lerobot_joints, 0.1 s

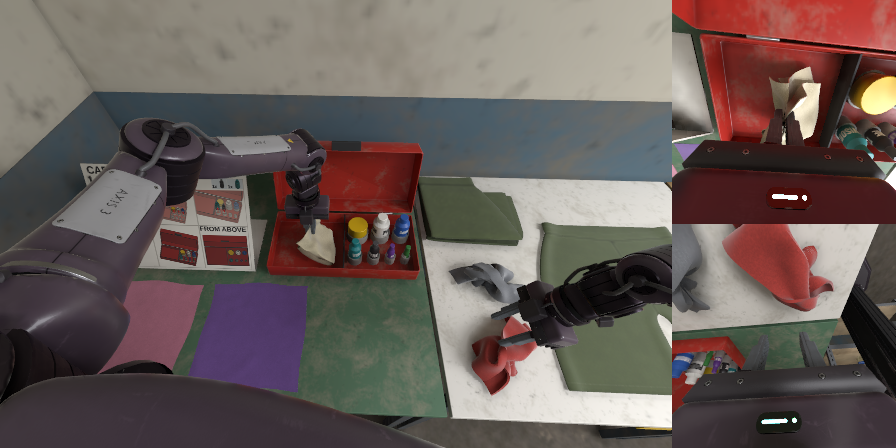R joints 86 61 -115 96 -53 19 20, 431 -250 133, -11 41 -91, -97 -26 0, 44. L joints 81 24 -116 53 -60 11 -41, 593 242 84, 0 0 -100, 26 -96 1, 5. Torso joints 853. Base. Head 17 52. Camera 129 21 757, 59 18 -79, 30 -96 0
{"right_j1.pos": 85.9, "right_j2.pos": 61.3, "right_j3.pos": -114.7, "right_j4.pos": 96.0, "right_j5.pos": -53.3, "right_j6.pos": 18.7, "right_j7.pos": 19.9, "right_grip.pos": 40, "left_j1.pos": 81.4, "left_j2.pos": 24.4, "left_j3.pos": -116.4, "left_j4.pos": 53.3, "left_j5.pos": -60.2, "left_j6.pos": 10.7, "left_j7.pos": -41.0, "left_grip.pos": 4, "t1.pos": 852.5, "forward.pos": 0.0, "left.pos": 0.0, "turn_left.pos": 0.0, "pan.pos": 17.2, "tilt.pos": 51.7}

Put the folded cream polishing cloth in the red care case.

{"right_j1.pos": 85.9, "right_j2.pos": 61.3, "right_j3.pos": -114.7, "right_j4.pos": 96.0, "right_j5.pos": -53.3, "right_j6.pos": 18.7, "right_j7.pos": 19.9, "right_grip.pos": 40, "left_j1.pos": 79.8, "left_j2.pos": 25.9, "left_j3.pos": -117.1, "left_j4.pos": 52.4, "left_j5.pos": -58.3, "left_j6.pos": 10.9, "left_j7.pos": -42.9, "left_grip.pos": 0, "t1.pos": 852.5, "forward.pos": -0.1, "left.pos": 0.0, "turn_left.pos": 0.0, "pan.pos": 17.2, "tilt.pos": 51.7}
